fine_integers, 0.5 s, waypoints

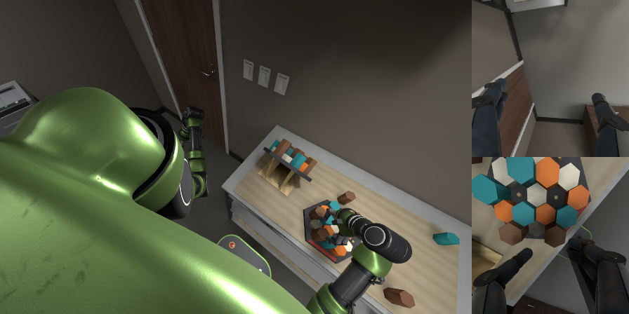R 400 -176 159, -5 5 -100, -78 -63 1, 55, tips 0 -36 145, 12 35 147, -12 36 147. L 389 622 87, 15 19 -97, -98 18 -11, 126, tips 0 75 145, 12 -74 147, -12 -74 147. Base. Camera 87 45 849, 43 34 -84, 62 -78 0
40033,-17628,15890,-28120,13499,1056,5490,0,-3647,14537,1152,3548,14685,-1151,3558,14653,38880,62173,8734,-18750,22211,709,12610,0,7518,14543,1152,-7409,14653,-1151,-7409,14653,0,0,0

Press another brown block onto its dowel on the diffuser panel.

40289,-17198,16900,-28613,12395,770,5589,0,-3696,14546,1152,3602,14688,-1152,3611,14657,38891,62162,8737,-18751,22219,722,12610,0,7520,14542,1151,-7410,14652,-1152,-7410,14652,-5,6,1
